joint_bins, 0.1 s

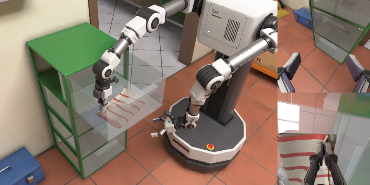R joints 96 -4 38 2 -53 -9, 747 -200 715, 8 2 -100, 21 -98 0, 3. L joints 68 -20 73 -29 62 -9, 508 -73 498, 55 -70 -45, -79 -61 0, 96. Torso joints 559. Camera 1257 534 1580, -54 -53 -65, -72 69 4

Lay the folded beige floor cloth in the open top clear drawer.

127 128 128 128 129 128 7 128 128 128 128 128 128 255 128
